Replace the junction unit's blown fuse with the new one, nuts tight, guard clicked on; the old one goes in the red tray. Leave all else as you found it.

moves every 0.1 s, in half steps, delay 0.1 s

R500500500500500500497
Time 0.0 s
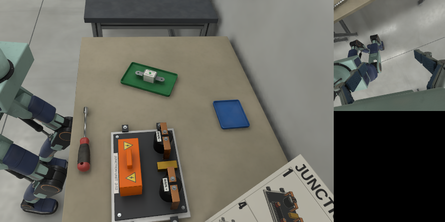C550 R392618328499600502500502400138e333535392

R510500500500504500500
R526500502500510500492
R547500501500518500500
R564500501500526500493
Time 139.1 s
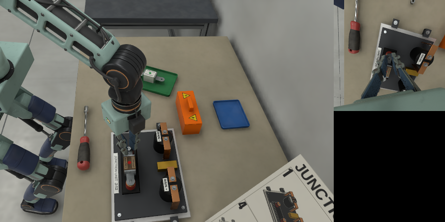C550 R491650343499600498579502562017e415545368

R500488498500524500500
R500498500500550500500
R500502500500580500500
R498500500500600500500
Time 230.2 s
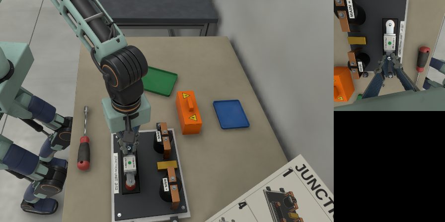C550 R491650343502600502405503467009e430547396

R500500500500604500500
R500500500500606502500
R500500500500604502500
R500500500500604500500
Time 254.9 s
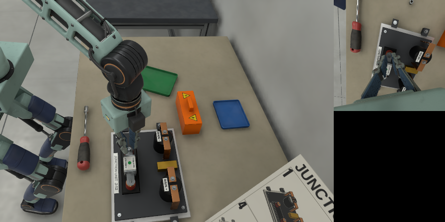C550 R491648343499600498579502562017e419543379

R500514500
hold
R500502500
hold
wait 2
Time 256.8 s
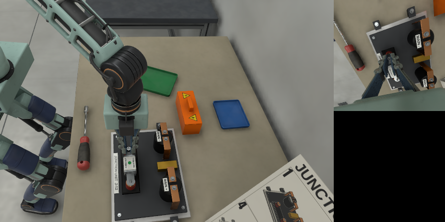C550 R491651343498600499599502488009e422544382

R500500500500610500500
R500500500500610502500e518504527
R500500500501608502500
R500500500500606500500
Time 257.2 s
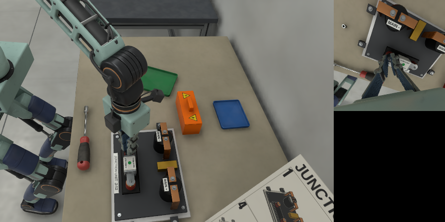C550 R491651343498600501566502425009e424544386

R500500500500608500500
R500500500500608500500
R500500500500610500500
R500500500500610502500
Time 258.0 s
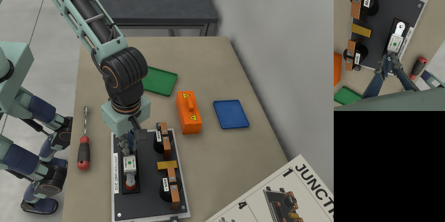C550 R491651343502600503414503448009e431547398

R500500500500610500500
R500500500500608502500
R500500500500610502500e522520530
R500500500500608500500
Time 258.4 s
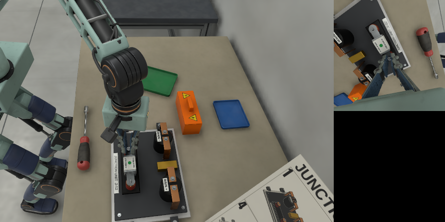C550 R491651342502600501402502519009e434549401

R500500500500606500500
R500500500500610500500
R500500500500608502500
R500500500500592502500
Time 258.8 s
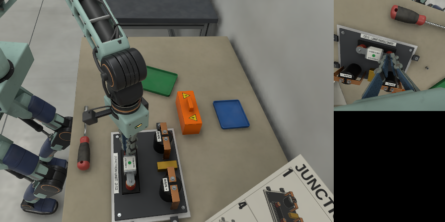C550 R491651342503600499446502584009e438553407

R500500500500564500500e514518518
R500500500500534500500
hold
hold
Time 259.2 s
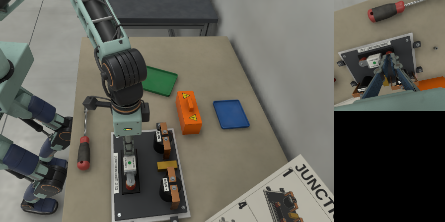C550 R491651342502600499486502599009e441557410

R500500500500500500500
hold
R500500500500516500500
R500500500500544500500
R500500500500562500500
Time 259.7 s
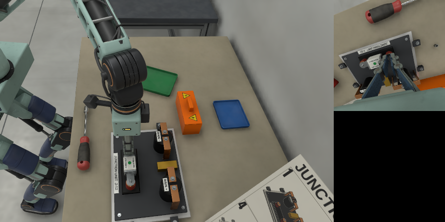C550 R491651342502600498502501600009e442558411

R500500500500566500500
R500500500500554502500
R500500500500526502500
hold
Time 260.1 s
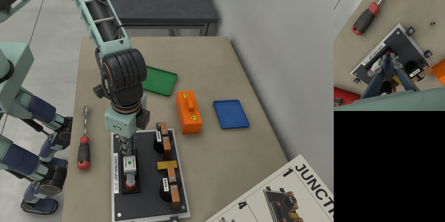C550 R491651342500600498538502593009e443560413

hold
R500500500500518500500
R500500500500538500500
R500500500500546500500
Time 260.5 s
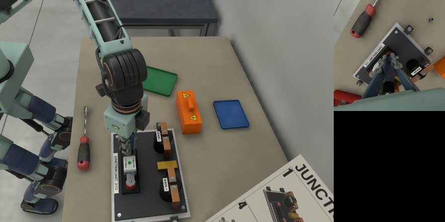C550 R491651342500600498547502588009e444561414

R500500500500542500500
R500500500500526500500
hold
hold
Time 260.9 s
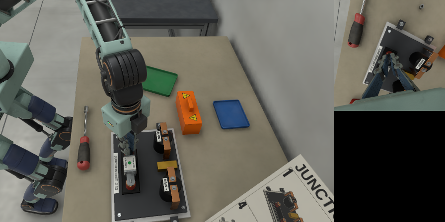C550 R491651343500600498567502574009e445563415

R500500500500512500500
R500500500500524500500
R500500500500526500500e508512510
R500500500500526500500
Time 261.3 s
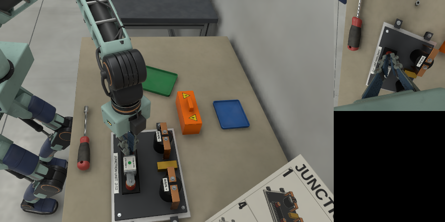C550 R491651343500600498575501566009e445563415

R500500500500516500500
hold
hold
R500500500500510500500
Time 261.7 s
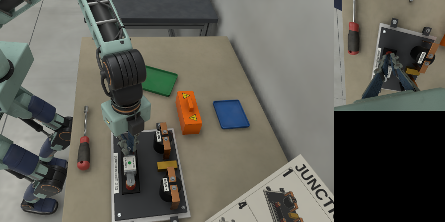C550 R491651343499600498581501559009e446565416

R498500500500520502500e524542520
R498500500500524502500e545588535
R500500500500522502500e552616533
R500500500498512501500e532582520
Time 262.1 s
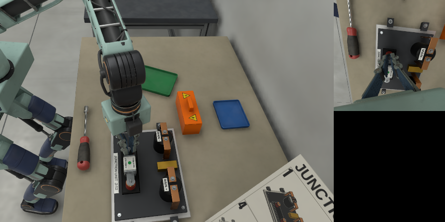C550 R491651343499600499589501545009e454580421

hold
hold
R500500500
R500500500500500500515
R500500500500500500507
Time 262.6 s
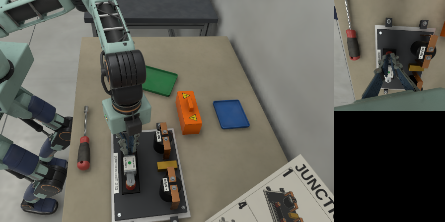C550 R491651343499600498590502544009e455584423

hold
hold
hold
hold
R500484500e502504500
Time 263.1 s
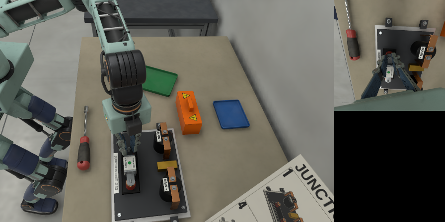C550 R491651343499600498590502544017e455584423

R500470500500498500500
R500472502500484500500e498492500
R499480506500468498505e495488503
R500490510500454500500e492486508
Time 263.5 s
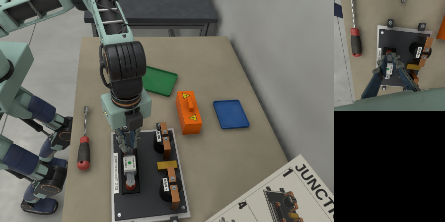C550 R491645343499600498584502555018e454582423

R501494515500442500500e491484510
R503498523500428500500e488482518
R501502531500418500500e484478525
R498504533500412500500e484478525
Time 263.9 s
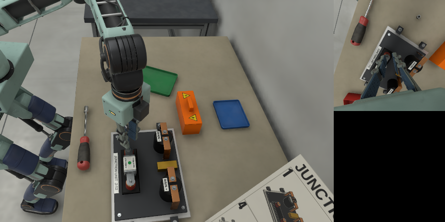C550 R491645347500600498552502585022e453580425

R498504533500410500500e482476523
R501504531500412500500e481476520
R500504533500412500500e481476520
R500504533500412500500e479474520
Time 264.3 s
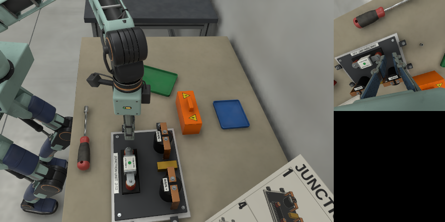C550 R491646354502600498487502599022e449574430

R498502533500412500500e477472517
R500502533500410500500e478472515
R499504531500412500500e476472513
R500504533500412500500e475470511
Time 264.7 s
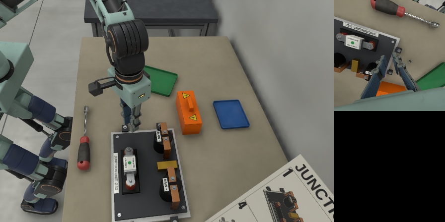C550 R491647361503600500428502569022e444569434

R500504533500412500500e475470509
R500504533500410500500e475470509
R499504531500412500500e474472504
R498504533500410500500e473470502
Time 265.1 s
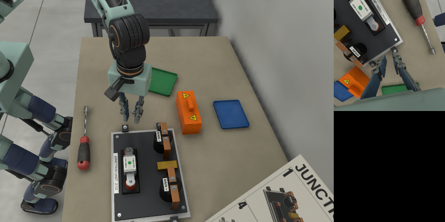C550 R491648369503600502400502502022e437560437

R498504533500410500500e473470500
R500502533500412500500e474470498
R500504533500412500500e474472496
R498504533500412500500e475472494
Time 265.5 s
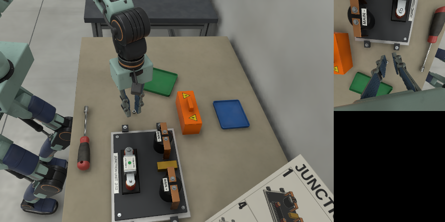C550 R491649377501600503422503438022e431554436

R498504533500412500500e475474492
R500504533500410500500e476474490
R501506531500414500500e478478489
R500520525500426500500e488486489
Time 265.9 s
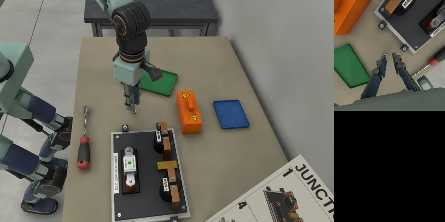C550 R491650384500600503476502403022e426548434

R500534516500440500500e500496490
R500536508500456500500
R500532502500470500500
R500528500500484500500
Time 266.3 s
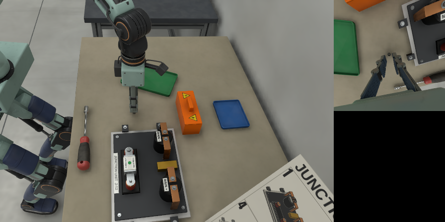C550 R491657386498600502512502401022e427548432

R500526500
R500520500
R500516500
hold
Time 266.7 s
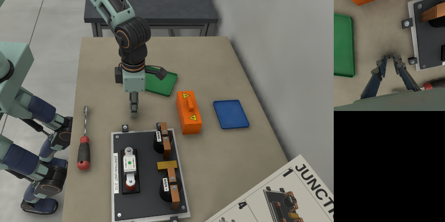C550 R491662386498600502514502401022e429550432

hold
R500500500
hold
R500500500500500500479
hold
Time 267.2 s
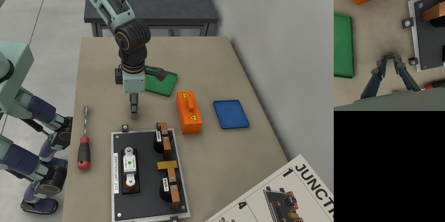C550 R491662386499600502514502401022e429550432

hold
hold
hold
hold
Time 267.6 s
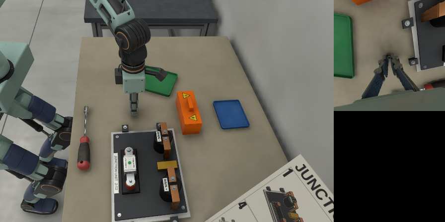C550 R491662386499600502514502401009e429550432

R500488500500492500500
R499476498500484500500
R498466489500474500500
R500462482500466500500
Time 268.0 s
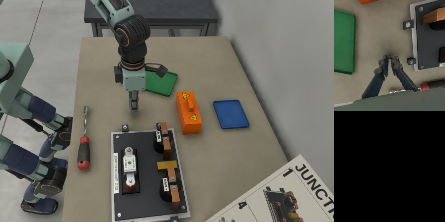C550 R491657385499600502525502403009e426547430

R501458478500464500500e488484481
R499458477500464500500
R502464476500464500500
R500470473500464500500
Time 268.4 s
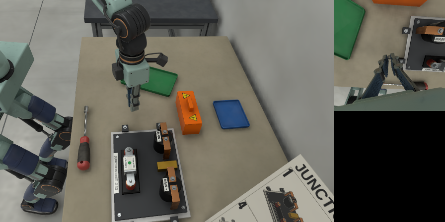C550 R491649381498600501548502412009e424544426

R501476471500466500500
R501482471500466500500
R501490469500466500500
R503494468500466500500
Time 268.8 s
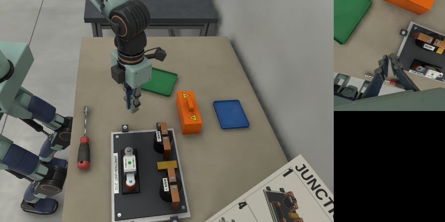C550 R491645374498600501572502431009e423542419

R502496467500468500500
R502496467500468500500e508502483
R502494467498466500500e506502483
R501494469498468500500e505502481
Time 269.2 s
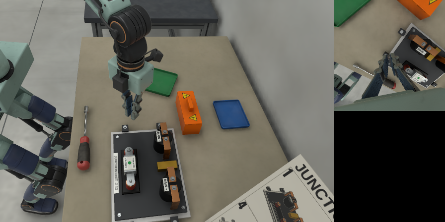C550 R491644367498600500587502451009e425542415

R501494469500468500500e505502479
R502494467500466500500e506502477
R502496464500466500500e506504475
R503496460500466498500e508506473
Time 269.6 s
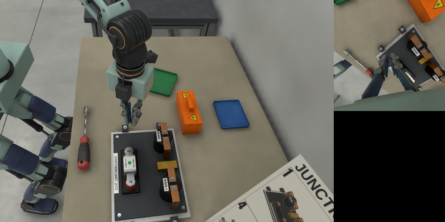C550 R491642360497600500596502471009e426543411

R503498453500466498500e511508470
R504500448500464500500e513510464
R504502441498464500500e515512461
R505502437498464500500
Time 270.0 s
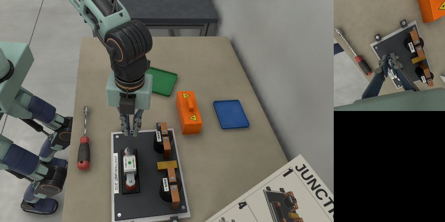C550 R492642348498600499600502501009e429545402

R505502437500464498500
R505502435500464498500
R503502435498464500500
R503504437498464500500
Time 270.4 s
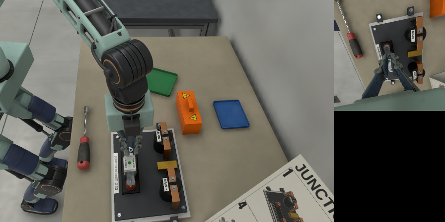C550 R493643334498600499596502528009e432549392

R502506441500464500500
R503510445500464498500
R503514460499464498500
R504518474498468500500e488506456
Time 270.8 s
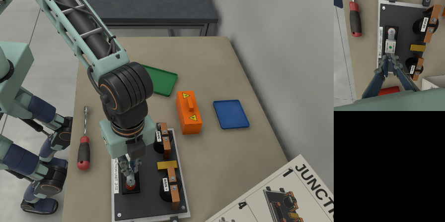C550 R494645322499600498584501554009e434554383

R504518484498480500500e483502457
R501514488
R500510498
R501504502500500500500
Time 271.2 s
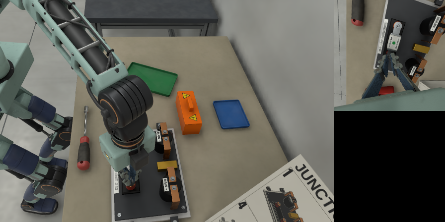C550 R494648320500600498579502561009e432554377

hold
hold
R500502500
Re496498491
R500504500
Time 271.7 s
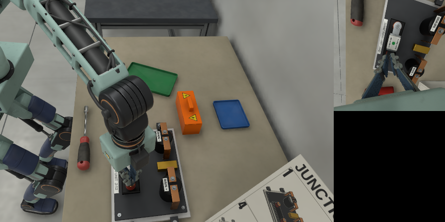C550 R494648320499600497579502561009e431554377

R500506500
R500508500e495502488
R500506502e493500486
R500504502e495500488
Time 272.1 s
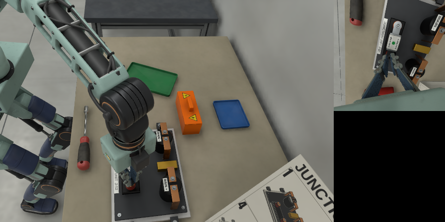C550 R494649320500600497579502561009e430554375

R500506502e496500491
hold
hold
R500508502502514500500
